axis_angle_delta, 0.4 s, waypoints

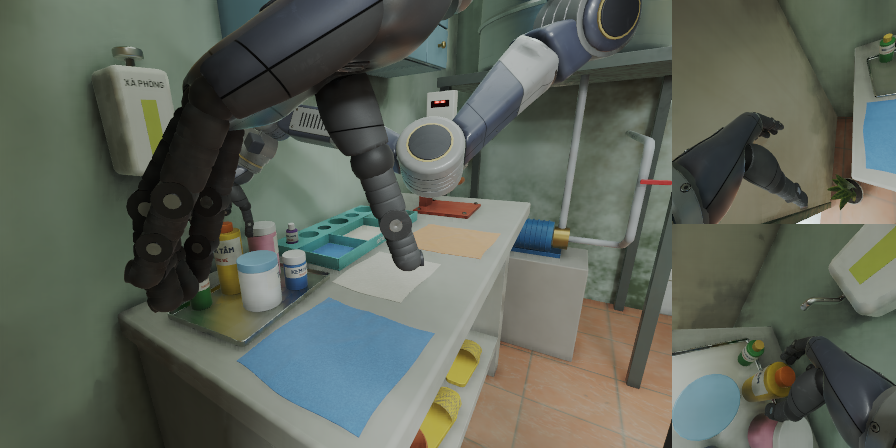R 676 -305 125, 0 0 -100, 100 7 0, 71, tips 15 4 124, 24 90 125, 7 90 125, -10 40 66, -21 39 60. L 501 143 244, 0 0 -100, -100 0 0, 96, tips 15 12 123, 21 -106 124, 4 -106 125, -13 -107 122, -28 -104 102. Base. Camera 488 307 312, -4 -96 -29, -100 6 -5

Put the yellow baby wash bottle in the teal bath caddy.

right position: 0.0 0.0 0.1; rotation: -0.29 -0.95 0.15 0.1; gripper: 5.0; thumb: 0.0 1.2 0.0; index: 0.0 -1.2 0.0; middle: 0.0 -1.2 0.0; ring: 0.0 0.0 0.0; little: 0.0 0.0 0.0
left position: 0.0 0.0 0.0
base: 0.0 0.0 0.0
